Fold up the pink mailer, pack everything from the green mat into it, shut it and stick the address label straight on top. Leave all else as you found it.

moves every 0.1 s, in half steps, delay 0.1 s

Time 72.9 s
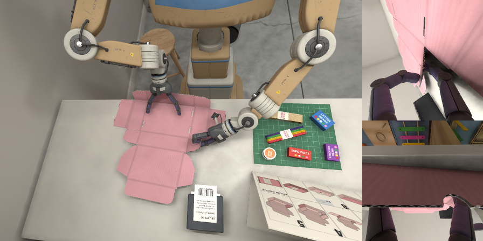C568 R457690328496582442599497489126t500420644i500567649e412606352 L488688288416548474551586494002t500505648i500487609e579622341

Rt500517506i500509497 L479488519487516501500t500485493
Ri500508497 L477490518489512500500t500484493i500505497
Rt500518507 Lt500483492i500506496
R508502501t500519506 L479492517498506504500t500482492
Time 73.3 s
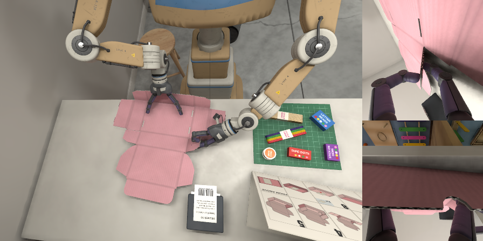C568 R457691328495582443599499489126t500420644i500575646e413607352 L488687288416548475552583480003t500507648i500488610e579621340

Ri500502499 Lt500481491
Rt500520506 Lt500480491
Rt500520507i500501500 Lt500479490i500506495
Rt500521507i500499500 L483492514
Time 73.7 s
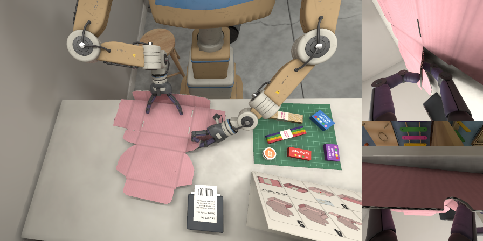C568 R457691328494582443599500489126t500421644i500577645e413608352 L488687288416548475553582479002t500507649i500488610e579621340

R511500500t500522507i500499501 L485492513t500478489
Ri500498501 L486492511t500477488
Rt500523507 L491490511t500476488i500506494
Rt500523507i500497501 L492490509t500475487
